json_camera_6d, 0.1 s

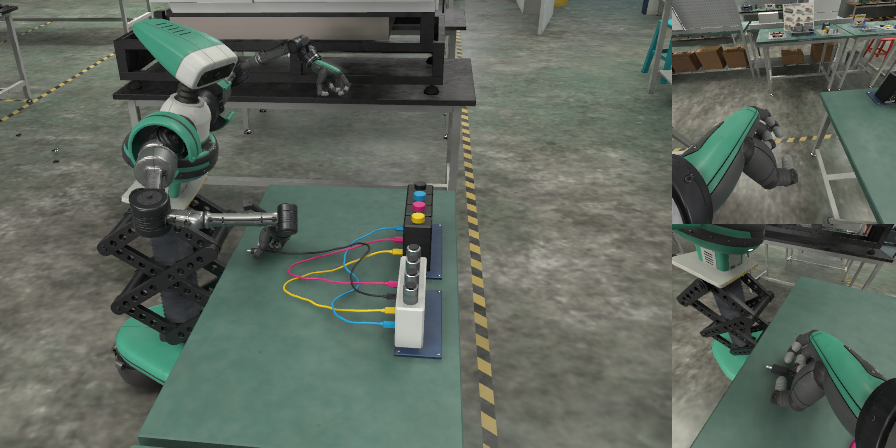R -211 75 1822, -48 74 47, 12 -48 87, 13, tips 18 27 107, 18 66 107, 6 44 74, -10 41 66, -22 39 60. L -8 -426 2274, 7 99 -8, -100 7 -6, 18, tips 17 -24 107, 17 -70 108, 6 -43 74, -10 -40 66, -21 -39 60. Base. Camera 1754, -3 -88 -48
{"right": {"position": [-0.211, 0.075, 1.822], "rotation": [-0.870, -0.471, -0.142, 0.119, -0.481, 0.869], "gripper": 0.013, "thumb": [0.018, 0.027, 0.107], "index": [0.018, 0.066, 0.107], "middle": [0.006, 0.044, 0.074], "ring": [-0.010, 0.041, 0.066], "little": [-0.022, 0.039, 0.060]}, "left": {"position": [-0.008, -0.426, 2.274], "rotation": [0.053, -0.086, -0.995, -0.996, 0.066, -0.059], "gripper": 0.018, "thumb": [0.017, -0.024, 0.107], "index": [0.017, -0.070, 0.108], "middle": [0.006, -0.043, 0.074], "ring": [-0.010, -0.040, 0.066], "little": [-0.021, -0.039, 0.060]}, "base": [0.000, 0.000, 0.000]}

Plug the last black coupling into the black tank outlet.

{"right": {"position": [-0.211, 0.087, 1.826], "rotation": [-0.872, -0.470, -0.140, 0.120, -0.481, 0.869], "gripper": 0.009, "thumb": [0.018, 0.028, 0.106], "index": [0.018, 0.062, 0.107], "middle": [0.006, 0.044, 0.074], "ring": [-0.010, 0.041, 0.066], "little": [-0.021, 0.039, 0.060]}, "left": {"position": [-0.008, -0.426, 2.274], "rotation": [0.053, -0.086, -0.995, -0.996, 0.066, -0.059], "gripper": 0.019, "thumb": [0.017, -0.023, 0.107], "index": [0.016, -0.071, 0.107], "middle": [0.006, -0.043, 0.074], "ring": [-0.010, -0.040, 0.066], "little": [-0.021, -0.039, 0.060]}, "base": [0.000, 0.000, 0.000]}
